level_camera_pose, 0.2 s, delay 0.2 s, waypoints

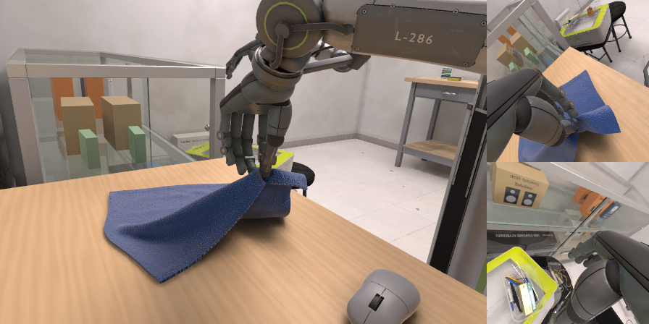R 6 99 1487, 0 100 0, -98 0 22, 114, tips 18 -13 147, 25 124 148, 5 125 149, -15 125 145, -33 123 122. L 39 174 496, 0 100 -1, 32 -1 -95, 0, tips 22 -51 146, 28 -68 150, 4 -63 148, -15 -61 145, -33 -63 130. Camera 577, 2 32 95, 100 -5 0
R502525622500600500402500522114t500500500i500500500m500500500r500500500l500500500 L510543374500600499532499405000t500500500i500500500m500500500r500500500l500500500

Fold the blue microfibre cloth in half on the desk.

R501525621500600500402500521114 L505545390500600500532500405000t501471485i496522491m501508496l500499500
